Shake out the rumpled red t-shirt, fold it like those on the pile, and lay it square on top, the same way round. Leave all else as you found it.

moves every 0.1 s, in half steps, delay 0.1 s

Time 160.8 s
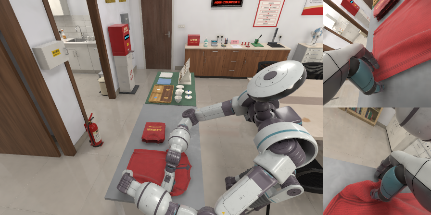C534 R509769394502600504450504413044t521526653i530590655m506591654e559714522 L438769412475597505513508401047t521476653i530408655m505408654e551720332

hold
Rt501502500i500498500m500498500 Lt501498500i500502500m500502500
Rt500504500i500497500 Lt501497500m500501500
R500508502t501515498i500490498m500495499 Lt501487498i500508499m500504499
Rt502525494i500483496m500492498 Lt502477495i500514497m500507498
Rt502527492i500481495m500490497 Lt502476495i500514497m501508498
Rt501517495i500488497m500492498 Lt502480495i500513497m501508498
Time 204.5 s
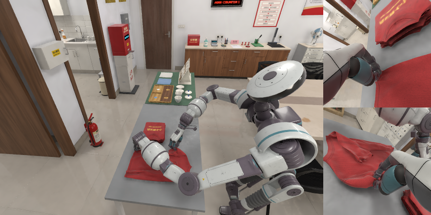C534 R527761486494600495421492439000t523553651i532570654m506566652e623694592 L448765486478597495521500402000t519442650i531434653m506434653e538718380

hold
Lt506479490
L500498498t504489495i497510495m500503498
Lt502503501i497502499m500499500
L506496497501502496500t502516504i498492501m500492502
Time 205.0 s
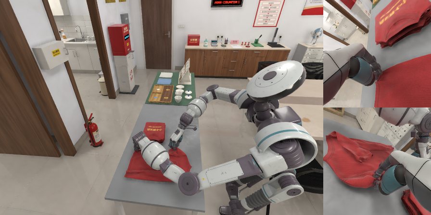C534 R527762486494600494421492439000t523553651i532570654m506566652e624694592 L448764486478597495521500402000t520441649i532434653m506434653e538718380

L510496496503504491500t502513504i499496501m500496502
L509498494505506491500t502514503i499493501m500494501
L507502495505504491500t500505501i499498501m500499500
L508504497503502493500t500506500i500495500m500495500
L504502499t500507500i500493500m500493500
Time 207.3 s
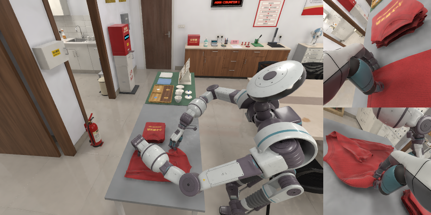C534 R527761486494600494421492439000t523553651i532570654m506566652e623694592 L451769485484599499517502402046t521475653i530409655m506408654e540720380

hold
hold
hold
R500500500
Lt502501500
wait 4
L500508498t501499500i500501500m500502500
L500510498502500500500t501494500i500503500
Lt502484497i500510498m500505498
L500508498502500502500t503472493i500518496m500509497
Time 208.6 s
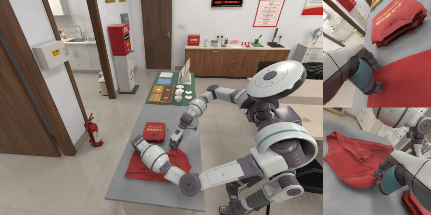C534 R527761486494600494421492439000t523553651i532570654m506566652e624694592 L451769485484599500517503401044t521475653i530410654m506410654e540720380

L498508500504500501500t504467491i500520495m500511497
L498506500t502476493i500515496m500510498
L498504500504500501500t501486496i500511497m500508499
L500506500504502501500m500506500
Lt501489497i500510498m500505500
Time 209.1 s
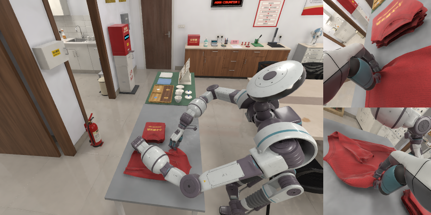C534 R527761486494600494421492439000t523553651i532570654m506566652e624694592 L451770485483599503517506402002t523448648i530427651m506424651e541721379

L500508500504500499500t501491498
L500508500504500499500t500493498i500509498m500503500
L500510498t500494498i499508498m500503500
L500510500502500502500t500492498i499510498m500504500
L500510500502500502500t500489497i499511497m501505499
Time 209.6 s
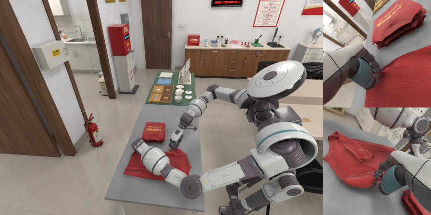C534 R527761486494600494421492439000t523553651i532570654m506566652e624694592 L451770485483598506516509402001t523449649i530428652m506427652e541722378

L498510498502502500500t501484494i500514495m501506498
L498512498502502500500t502480492i500517494m501507498
L498510500502500500500t502479491
L500510500i499518493m500507498
L500510500500500500500t502477490i499519492m500507497
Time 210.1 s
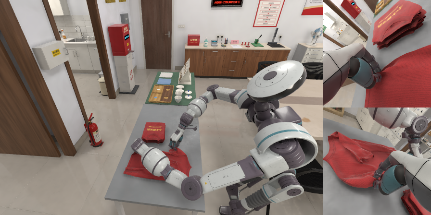C534 R527761486494600494421492439000t523553651i532570654m506566652e624694592 L451770485483598509516512402000t524449650i530428654m507430653e542723377

Li499520492m500508497
hold
Lt502477490
Lt502476490i499521492
hold
Lm500508497
Lt502475489i501522491
hold
Li500523491m501508496
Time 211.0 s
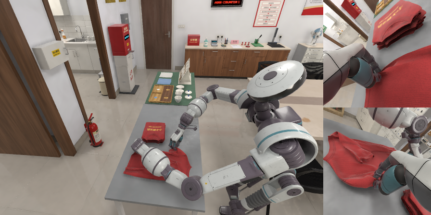C534 R527761486494600494421492439000t523553651i532570654m506566652e624694592 L451769485483598509516512402000t523448651i530428655m506431653e542724377

L502510500t502475489m501509496
hold
hold
L498510500t503474488i501523490
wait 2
R495494495502500500500 L498502498
R491484485 L495494497498498502500
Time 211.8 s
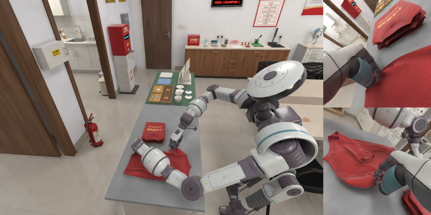C534 R527761486494600494421492439000t523553651i532570654m506566652e624694592 L451769485483598509515512402000t522448651i527428655m506432653e542724377

R489474473504498497500 L495484493
R490470463503498495500 L498476490501498504500t503476490i502522491
R491470457503496495500 L497476484t502483494i502517494m500505498
R492474455503494495500 L497484480t501489497i502513496m500503499
R492478453505494495500 L494486477t500491497i501512496
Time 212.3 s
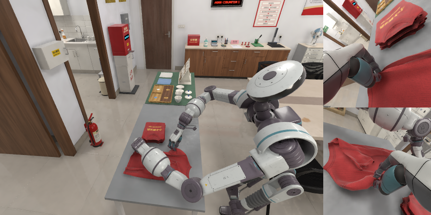C534 R525755479496600497422495437000t523553651i532570654m506566652e616695589 L450765483480598508517512402000t523448651i529428655m506433653e542723374

R492482451505496495500 L496490474t500490497i500513496
R491486449503496495500 L495492472
R491492449504494497500 L495496472t500489496
R491498447504492497500 L496498476
R491504447503492495500e448508466 L497502480
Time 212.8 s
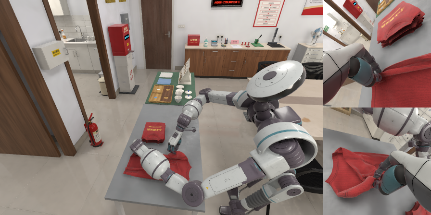C534 R523751466500600500425500434000t523553651i532570654m506566652e602698581 L449763476480598509517512402000t523449652i530429655m506433653e542723369

R491508447503494495500 L495504481
R491508447504494497500 L494504479
R493514448504492497500 L496506478
R492516453504492497500 L499506480
R493524457503492495500 L499510482
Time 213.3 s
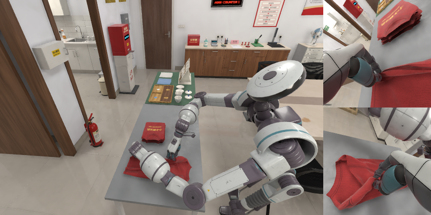C534 R521753452503600504430505429000t523553651i532570654m506566652e590701571 L448764471480598509517512402000t523449652i529429655m506433653e543723365

R493530461503494495500 L497514482502500500500
R495530468502496498500 L497514484
R496524478502496500500 L498510488
R498514488 L499502494
L500500498
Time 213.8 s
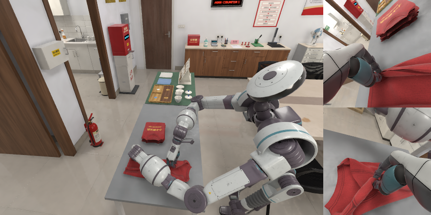C534 R520760443506600507434509425000t523553651i532570654m506566652e583705563 L448766466481598510517513402000t523449652i529429655m506433653e544724362

hold
hold
hold
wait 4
R500508500498500498500 L500502498502498502500
R498516498
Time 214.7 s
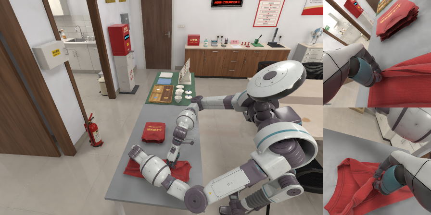C534 R520760443505600507434509425000t523553651i532570654m506566652e582706562 L448766466481598509517513402000t523449652i529429655m506433653e544724362

R497518496 L499502496
R495514495t503525489i497481492
R495508495t502517493i497485495m500497499 L499502496t500493497i500509496m500502499
R495504495t500502499i498495498m500503501 L501502494t499500500i500504498m500499500
R495500493t500489502i500504500m500509502 L501500492t498508501i500497499m500493501
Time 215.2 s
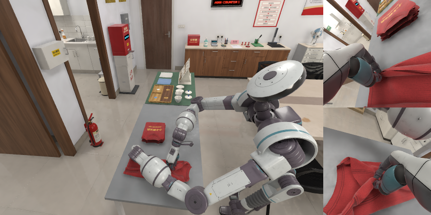C534 R519764442506600506434509425000t522553651i530571654m506567652e582707561 L447766466480597510517514403000t523449652i530429655m506433653e545725361

R493500493t500491503i500502501m500506503 L500500490t498506501i500499500m500496501
R493498493t500487502i500506501m500507502 L500500490t499509501i500495500m500494501
R495498495t500494501i500503501m500502501 L500500490t500504500i500498500m500498500
R495494495t500494500i500505500m500505500 L503496491t500505500i500495500m500495500
R495492495t501500500i500501500m500501500 L503494491t500501500i500499500m500499500
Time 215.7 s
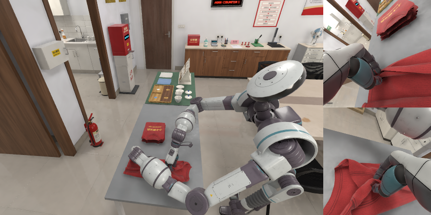C534 R518763440506600506434509425014t521540653i530575655m506575655e581708560 L448766463480597510517514403012t521459653i530426654m506426655e545725359

R495484495t500497500i500503500m500503500 L501486492t500504500i500496500m500496500
R496478499t500499500i500501500m500501500 L499478494t500502500i500498500m500498500
R498464500t500495500i500504500m500504500 L499466496t500505500i500495500m500495500
R501456504t500493500i500507500m500507500 L501458496t500507500i500493500m500493500
R503448508 L505450493t500507500i500493500m500493500
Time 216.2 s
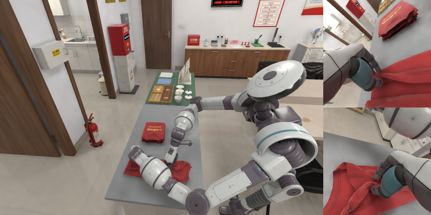C534 R517758439506600506434509425021t521537653i530578655m506579655e579706559 L448762461480597510517514403021t521463653i530422654m505422654e545724357

R506450511 L507448491e490482479
R503466508 L507466491
hold
hold
R500502500
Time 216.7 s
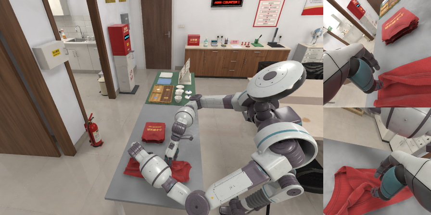C534 R518749441506600506434508425033t521531653i530585655m506585655e578701562 L449752459480597510517514403034t521469653i530415654m505415654e543721354

hold
hold
R506502509498504502500 L501494494
R512506520497508505500t500501500i500499500m500498500 L504490485502500498500
R520512533493514507500 L506482475
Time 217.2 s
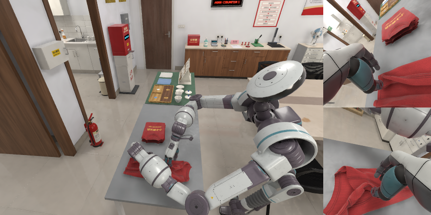C534 R518749441505600506434508426033t521531653i530585655m506585655e579701562 L449752459480597510517514403034t521469653i530415654m505415654e543721353

R525514540491518508500t500502500i500498500 L511478466499498496500i500499500m500499500
R527520540493522507500t500504499i500497499m500499499 L512476460
R524524536495524509500t500501500i500498500m500499500 L513480459499498496500t500501500
R521534531495524509500t500502500i500498500m500498500 L513484455499498496500
R521538527495522507500t501507498i500495499m500497499 L515484455499498496500
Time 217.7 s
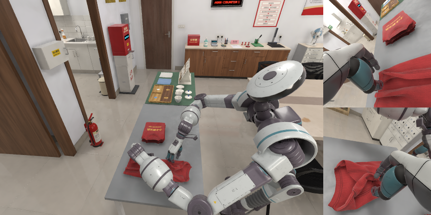C534 R523753451499600499422499438028t521534653i530582654m506583654e593705572 L452747451482598510519514403035t521469653i530414654m505414655e545720346

R517542515497518505500t500500501i501500500m500499500 L517482455499498496500
R512540500498514502500t500499500i500501500m500501500 L519482454499496494500t501501500
R508528485 L521486454499496494500
R501514471 L521488456499496496500i500499500m500499500
R500504462t500499500 L523490456497496496500t500501500
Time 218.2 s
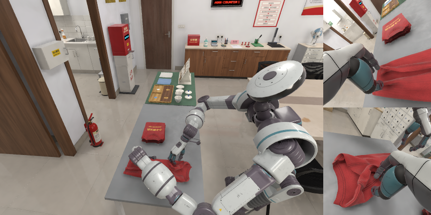C534 R527763453496600497414494450026t521535653i530581654m506582654e601713573 L457742439485598509522512403036t521471653i530414654m505414655e549719335

R499502460 L525488457497496496500
R501498459 L528490459499496496500i500499500m500499500
R502498461 L530492459499496496500t500501500
R500498462 L530494459501496494500
R500498464 L529492457501494494500i500499500m500499500e523492454
